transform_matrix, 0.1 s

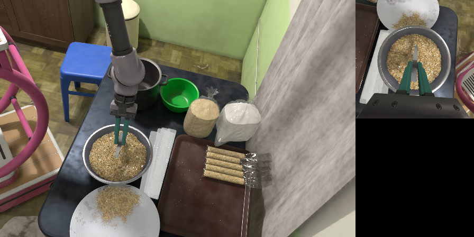R 521 -588 812, -32 -37 -87, -76 65 0, 14. Camera 251 -1116 1740, 43 44 -79, 82 -55 13
matrix: -0.568 -0.760 -0.315 0.521 -0.663 0.650 -0.371 -0.588 0.487 -0.002 -0.873 0.812; gripper: 0.014

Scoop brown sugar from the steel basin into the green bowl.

matrix: -0.560 -0.761 -0.329 0.515 -0.654 0.649 -0.389 -0.594 0.509 -0.003 -0.861 0.828; gripper: 0.000
